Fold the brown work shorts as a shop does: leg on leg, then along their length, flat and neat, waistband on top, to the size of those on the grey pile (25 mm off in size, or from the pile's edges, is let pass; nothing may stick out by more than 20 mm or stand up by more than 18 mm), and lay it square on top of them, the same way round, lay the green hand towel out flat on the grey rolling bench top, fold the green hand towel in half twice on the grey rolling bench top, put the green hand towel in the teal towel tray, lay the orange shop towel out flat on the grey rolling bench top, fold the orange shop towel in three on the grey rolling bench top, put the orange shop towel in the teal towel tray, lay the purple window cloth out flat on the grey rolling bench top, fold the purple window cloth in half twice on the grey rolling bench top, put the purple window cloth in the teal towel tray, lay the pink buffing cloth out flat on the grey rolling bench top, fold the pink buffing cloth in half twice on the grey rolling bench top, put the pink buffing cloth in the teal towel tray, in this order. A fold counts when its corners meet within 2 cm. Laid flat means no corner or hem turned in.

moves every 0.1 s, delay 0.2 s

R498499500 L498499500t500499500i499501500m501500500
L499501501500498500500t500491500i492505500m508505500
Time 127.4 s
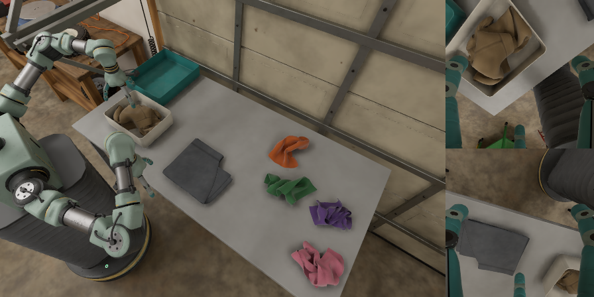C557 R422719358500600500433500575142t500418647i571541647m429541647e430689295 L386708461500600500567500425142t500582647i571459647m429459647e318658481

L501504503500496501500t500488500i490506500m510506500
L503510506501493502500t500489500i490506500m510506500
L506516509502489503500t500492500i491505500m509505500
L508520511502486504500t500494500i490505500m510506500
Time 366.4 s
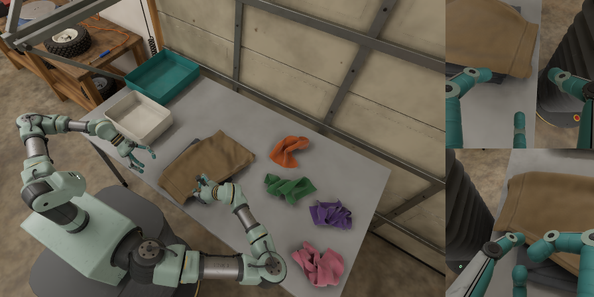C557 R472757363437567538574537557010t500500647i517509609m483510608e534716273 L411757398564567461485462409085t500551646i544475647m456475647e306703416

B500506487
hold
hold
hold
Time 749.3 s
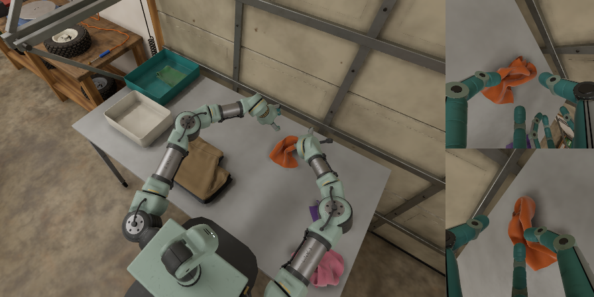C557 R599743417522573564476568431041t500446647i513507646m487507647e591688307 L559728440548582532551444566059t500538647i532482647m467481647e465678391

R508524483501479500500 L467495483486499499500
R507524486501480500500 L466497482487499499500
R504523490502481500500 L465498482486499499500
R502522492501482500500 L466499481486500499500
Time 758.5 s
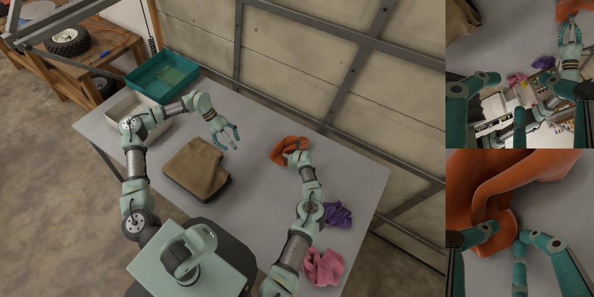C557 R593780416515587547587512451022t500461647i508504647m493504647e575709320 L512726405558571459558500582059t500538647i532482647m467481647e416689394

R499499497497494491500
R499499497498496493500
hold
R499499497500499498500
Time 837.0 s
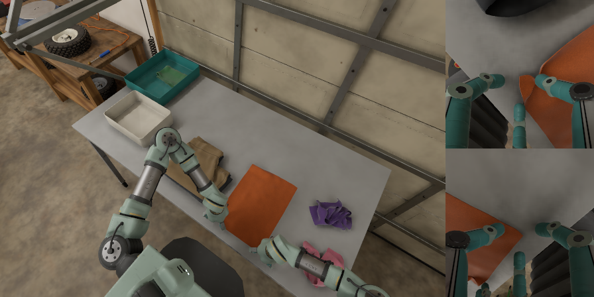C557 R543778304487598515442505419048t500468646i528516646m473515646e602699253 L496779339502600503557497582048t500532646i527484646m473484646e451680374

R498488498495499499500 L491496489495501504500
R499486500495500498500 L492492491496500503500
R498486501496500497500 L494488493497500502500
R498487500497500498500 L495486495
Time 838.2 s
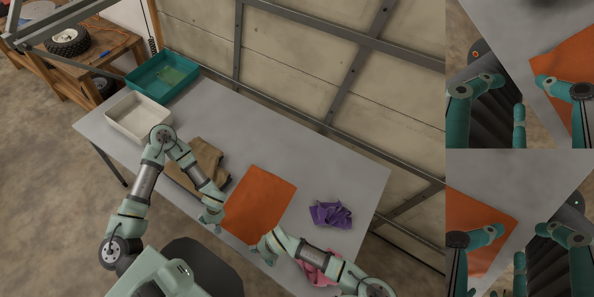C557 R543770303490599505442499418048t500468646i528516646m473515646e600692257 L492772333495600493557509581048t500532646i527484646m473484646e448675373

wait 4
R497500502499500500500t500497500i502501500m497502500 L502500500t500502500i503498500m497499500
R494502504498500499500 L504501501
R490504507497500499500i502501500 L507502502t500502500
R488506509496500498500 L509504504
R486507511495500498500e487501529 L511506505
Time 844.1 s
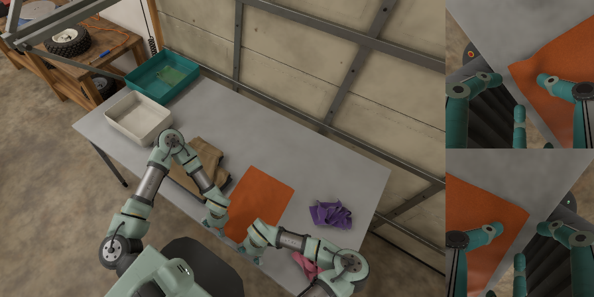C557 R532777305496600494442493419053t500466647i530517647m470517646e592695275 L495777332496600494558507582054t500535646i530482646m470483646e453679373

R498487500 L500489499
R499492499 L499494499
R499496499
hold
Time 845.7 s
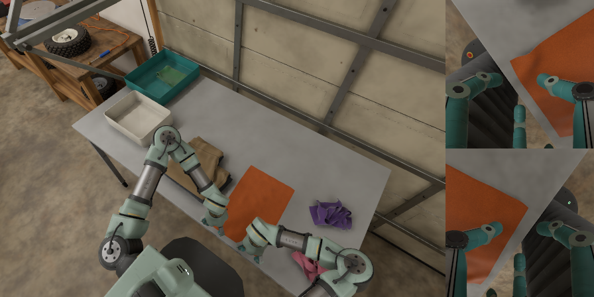C557 R532772305497600496442495418054t500465647i530517647m470517646e592692275 L495773332498600496558504582054t500535646i530482646m470483646e452676373

R499512500 L498511499
R499513499 L497513499
R499512499 L498513499
R500511499 L498511498
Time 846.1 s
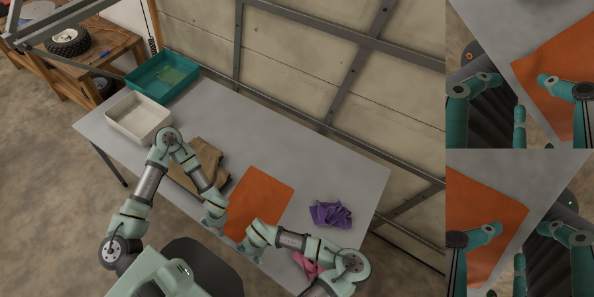C557 R532776305497600496443495418054t500465647i530517647m470517646e591695276 L495776332497600497558504582054t500535646i530482646m470483646e453680373

R500509499 L499508498
R499507499 L499506498501500500500
L499503499
hold
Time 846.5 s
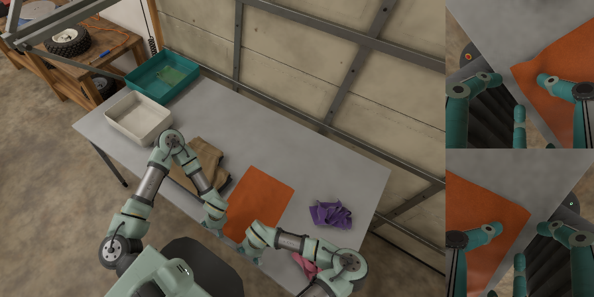C557 R532780305497600496442495418054t500465647i530517647m470517646e591698276 L494780331497600497558504582054t500535646i530482646m470483646e454683373

R500499499
hold
hold
hold
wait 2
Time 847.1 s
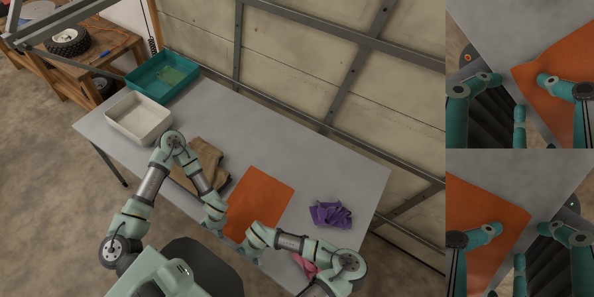C557 R532781305497600496442495418054t500465647i530517647m470517646e591698276 L494781331497600498558503582054t500535646i530482646m470483646e454683373

hold
R500499499 L499500499
R500500499
R500501499 L499501499
R499502499 L500502499
R499502499 L499502499
R499502499 L499502499
R499502499 L499502499
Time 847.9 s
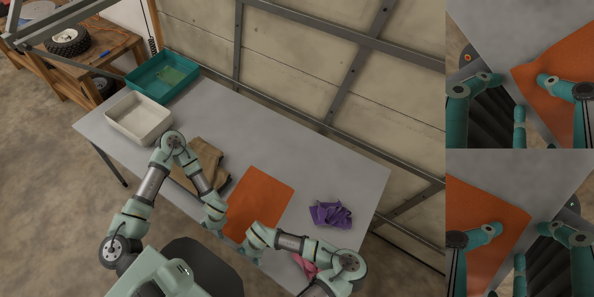C557 R532781305497600496442495418054t500465647i530517647m470517646e591699276 L494782331497600498558503582054t500535646i530482646m470483646e455684373

R499502499 Lt500500501
hold
hold
Rt500505500i496497500m504498500 Lt500496500i496502500m504502500
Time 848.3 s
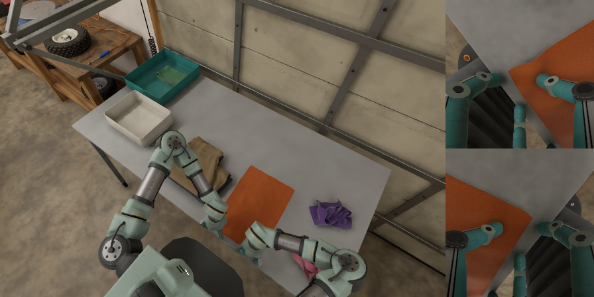C557 R532782305498600497442496418053t500465647i530517647m470517646e591699276 L494782331498600498558503582053t500534646i530482646m470483646e455684373

L499501499
Ri496497500 Lt500496500i496502500
Rt500504500i496498500m504498500 L498500498t500496500i496503500m504502500
R499500498t500504500i496498500m504498500 Li496503500m504502500
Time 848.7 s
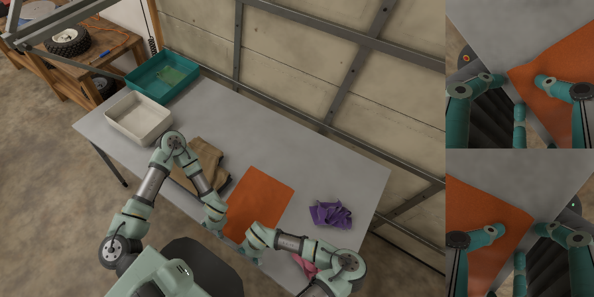C557 R532782306498600497442496418045t500470646i526515647m473515646e591699276 L494782331498600499558502582046t500531646i527484646m473485646e455684373

Rt500504500i496498500 Lt500497500i496503500
Rt500504500i496498500m504498500 Lt500497500i496502500m504502500
Ri496498500m504498500 Lt500497500i496502500m504502500
Rt500503500i496498500 L499501499t500497501i496502500
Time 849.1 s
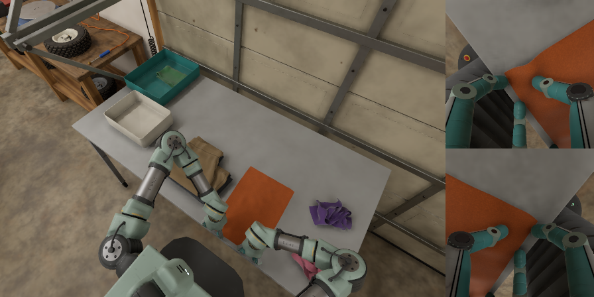C557 R532782306498600497442496418037t500474646i522513647m476514646e591699276 L494782331498600498558503582038t500527646i523487646m477486646e455684373

R499501499t500503501i496498500m504498500 Lt500497501i496502500m504502500
Rt500503501i496497500m504498500 Lt500497501i496502500m504502500
Rt500503501i496497500m504498500 Lt500496500i496502500m504502500
Rt500504500i496497500m504497500 Lt500496500i496503500m504503500
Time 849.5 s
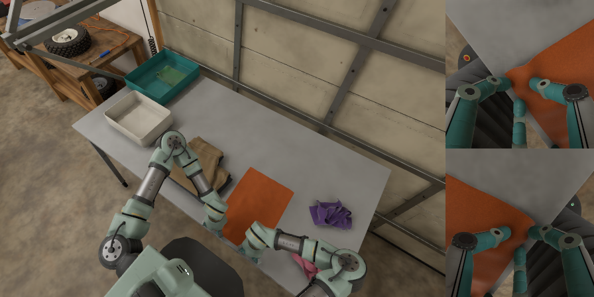C557 R532782306497600497442496418026t500479646i518510647m481511646e591699276 L494782331498600498558502582028t500523646i518490647m481489646e455684373

Rt500504500i495498500m504497500 Lt500496500i496503500m504503500
Rt500504500i495498500m504497500 Lt500496501i496503500m504503500
R499500499t500503501i495498500m504498500 Lt500496501i495503500m504503500
Rt500503501i495497500m504498500 Lt500496501i495503500m505503500
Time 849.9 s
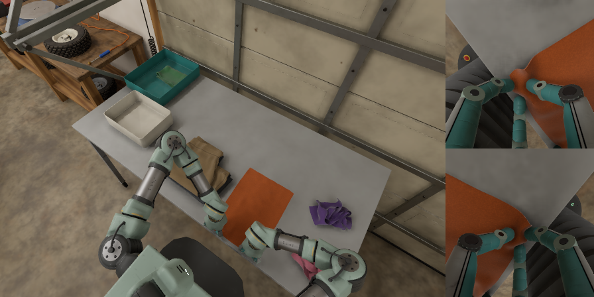C557 R532782306497600497442496418016t500484646i513507647m485508646e591699276 L494782331498600498558503582018t500518646i514492647m485491647e455684373

Rt500504501i495497500m504498500 Lt500495500i495503500m505503500
R499501499t500504500i495497500m504497500 L499501499t500495500i495503500m505503500
Rt500505500i495497500m505497500 Lt500500499i494504499m506504499
Rt500506500i494496499m505497500 L499501499t500500499i494505499m506504499
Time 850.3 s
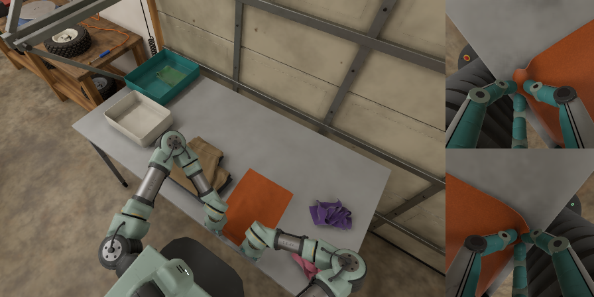C557 R532782306497600497442496418008t500488647i508505647m488507647e591699276 L494782331498600498558503582011t500514647i510493648m488493648e455684373

R500501498i493495499m506497500 Li494506498m507505498
Rt500504498i493495496m505497497 Lt500496499i497504498m505503498
R500501498t500509495i488492493m511494494 L499501500t500492497i493505495m509505495
Rt500513494i484490490m515492492 Lt500489495i489508492m513507492
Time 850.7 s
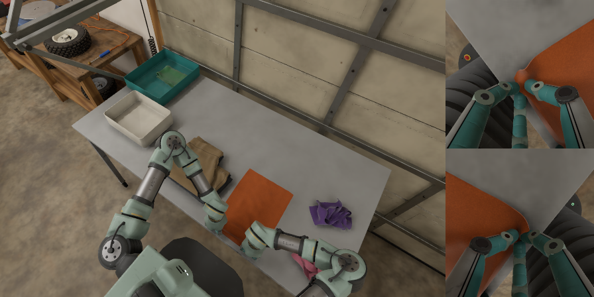C557 R532781306497600497443496418005t500489649i507505649m490505648e591699276 L494782331498600498558503582008t500516647i507495648m490495648e455684373

Ri485491491
Lt500491496
hold
Li491505495
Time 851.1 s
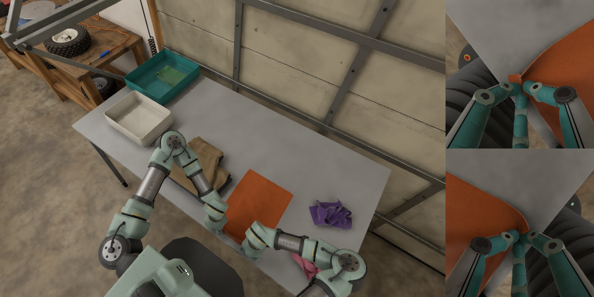C557 R532781306497600497443496418003t500490648i506505649m490505648e591699276 L494782331498600498558503582003t500513646i505497646m491498647e455684373

R500501499
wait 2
R500498499 L499497499
R499495499500500499500 L499494499
R499490498t500511494 L499489500
R499486498 L500485501499500500500
R499482498 L501481502
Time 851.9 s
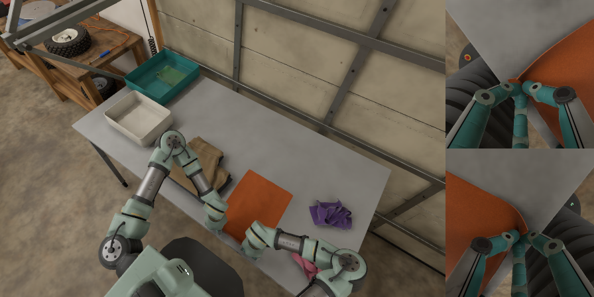C557 R532780305498600496442496418002t500491648i505505649m490504648e591698276 L494780331497600498558503582001t500513646i504497646m494498646e454683373

R500480499 L502480503
R502480502 L503480505499500500500
R504481505499500500500 L504480507
R505482508499500501500 L505482508499500501500
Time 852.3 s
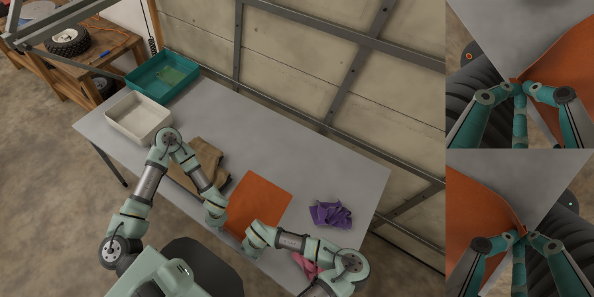C557 R532774305498600497442496418002t500491648i505505648m490504648e592693275 L495773333498600497558504582000t500513646i504497646m494498646e451678373

R506482511499500501500 L506483508499500501500
R507483512499500501500 L507484508498500501500
R507484513498500501500 L507484510498500501500
R507485513498500501500 L508485512498500502500
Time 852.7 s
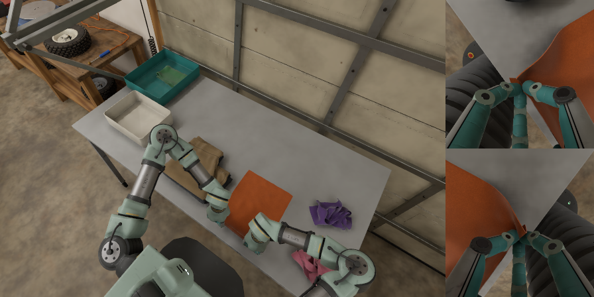C557 R535768309497600495443494418002t500491648i505505648m490504648e592689274 L497767336497600495558506582000t500513646i504497646m494498646e449674373

R507485513498500502500 L508487513498500502500
R509487513497500502500 L509488514498500502500
R510488514497500502500 L509488514497500502500
R511490515497500502500 L510489515497500502500
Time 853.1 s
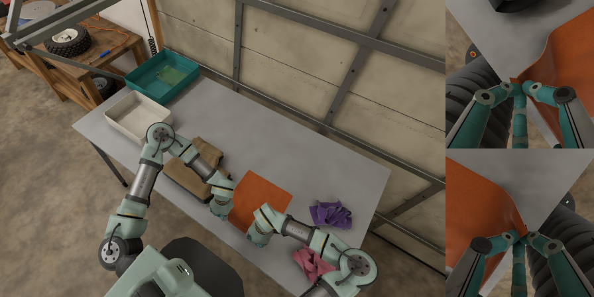C557 R537763314495600493443491419002t500491648i505505648m490504648e591686274 L500763340494600493557509581000t500513646i504497646m494498646e448672372

R511491515497500502500 L510491516497500502500
R511492515497500502500 L510493516497500502500
R511494516497500502500 L510494516497500502500
R510497517497500502500 L510496515497500503500
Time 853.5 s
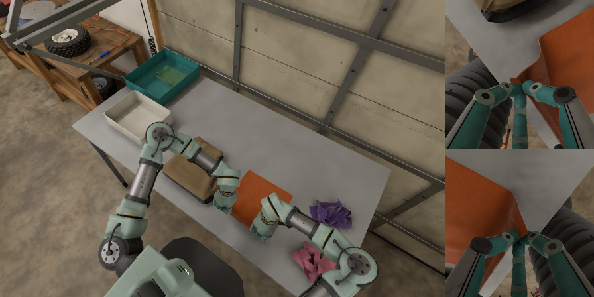C557 R542759320492599488443486419002t500491648i505505648m490504648e590684275 L504760347492599488557515581000t500513646i504497646m494498646e448671372

R510500517496500503500 L510498515496500503500
R510504515496500503500 L509502515496500503500
R511507515496500503500 L509505515496500503500
R510509514496500503500 L509508515496500503500
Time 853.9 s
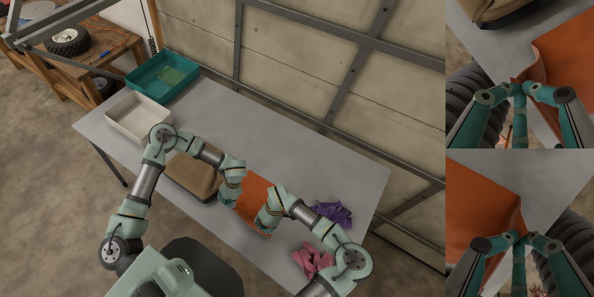C557 R546759326488598483444480420002t500491648i505505648m490504648e588685278 L508759352488598483556521580000t500513646i504497646m494497646e451673372

R509510514496500503500 L510509515496500503500
R509511513496500502500 L510510514496500503500
R508512513497500502500 L509511512497500502500
R508513512497500502500 L508513511497500502500
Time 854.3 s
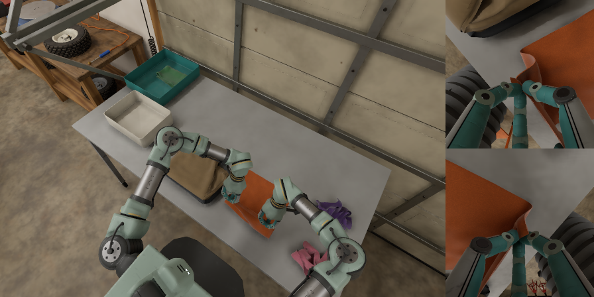C557 R549763331485597479444474421002t500491648i505505648m490504648e587687281 L511762357485596478556527579000t500513646i504497646m494497646e454676372

R507513511498500502500 L506514511498500502500
R506513510498500502500 L505515510498500502500
R505512508498500502500 L504514508498500502500
R504510506498500501500 L503512505
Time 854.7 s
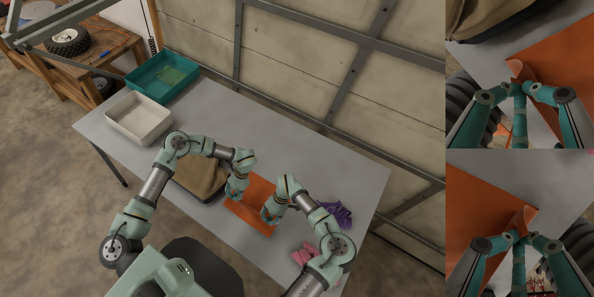C557 R552769336482595474445469422002t500491648i505505648m490504648e583692286 L514768362481595474555532577000t500513646i504497646m494497646e460683371

R503508503 L503508503499500501500
R501504501 L501504502
R500501500500500500500 L500501500
hold
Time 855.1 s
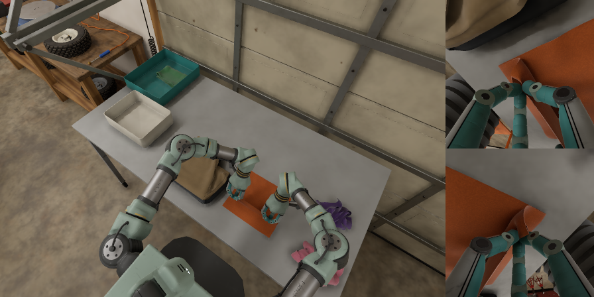C557 R553772338481594472446466423002t500491648i504505648m490504648e581695289 L515772364480594472554534577000t500513646i504497646m494497646e463686370

hold
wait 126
R499497497 L498497497
R497495495501500499500 L497494496501500499500
R496491492502500498500 L497491493502500498500
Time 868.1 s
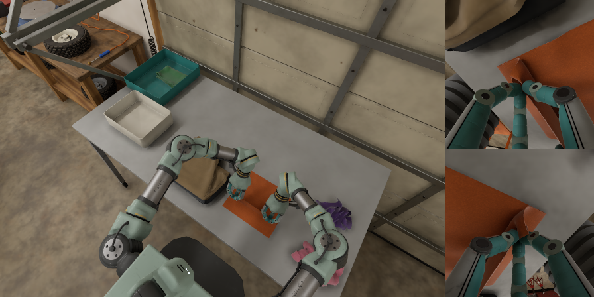C557 R553772338481594472446466423002t500491648i504505648m490504648e581695289 L515772364480594472554534577000t500513646i504497646m494497646e463687370

R494488491503500498500 L496489492503500497500
R493486488504500498500 L495488489504500497500
R492487486504500497500 L494488488504500497500e492486500
R492487485505500497500 L493489487505499496500
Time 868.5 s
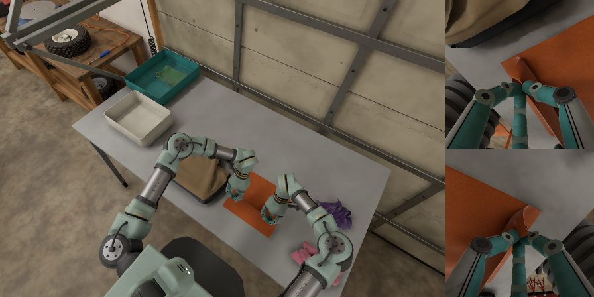C557 R552769336483595475445469422002t500491648i504505648m490504648e583693287 L515769362482595475555531578000t500513646i504497646m494497646e461684371

R492487486505500496500 L492489488505499496500
R491487486506500496500 L492489487505500496500
R490488485506500496500 L491488486506500496500
R489490485506500496500 L489489485506500495500
